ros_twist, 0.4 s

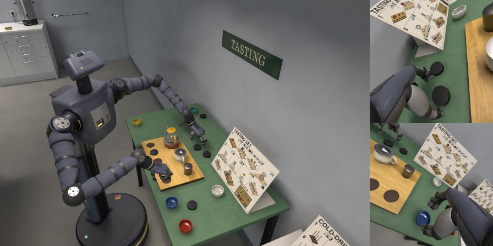R 503 -66 174, 0 0 -100, 77 64 0, 44, tips 15 17 124, 24 76 125, 6 76 125, -10 40 66, -21 39 59. L 521 437 57, 0 0 -100, -98 19 0, 74, tips 15 -2 125, 24 -91 125, 6 -91 126, -10 -40 66, -21 -40 59. Base. Camera 994 -901 1186, -32 76 -56, 92 39 0

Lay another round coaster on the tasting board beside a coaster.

right_twist: {linear: {x: 0.000, y: 0.000, z: 0.000}, angular: {x: 0.00, y: 0.00, z: 0.00}}
right_gripper: {position: 0.044}
right_thumb: {thumb_x: 0.000, thumb_y: 0.000, thumb_z: 0.000}
right_index: {index_x: 0.000, index_y: 0.000, index_z: 0.000}
right_middle: {middle_x: 0.000, middle_y: 0.000, middle_z: 0.000}
right_ring: {ring_x: 0.000, ring_y: 0.000, ring_z: 0.000}
right_little: {little_x: 0.000, little_y: 0.000, little_z: 0.000}
left_twist: {linear: {x: 0.000, y: 0.000, z: -0.016}, angular: {x: -0.01, y: 0.01, z: 0.00}}
left_gripper: {position: 0.074}
left_thumb: {thumb_x: 0.000, thumb_y: 0.000, thumb_z: 0.000}
left_index: {index_x: 0.000, index_y: 0.000, index_z: 0.000}
left_middle: {middle_x: 0.000, middle_y: 0.000, middle_z: 0.000}
left_ring: {ring_x: 0.000, ring_y: 0.000, ring_z: 0.000}
left_little: {little_x: 0.000, little_y: 0.000, little_z: 0.000}
cmd_vel: {linear: {x: 0.000, y: 0.000}, angular: {z: 0.000}}
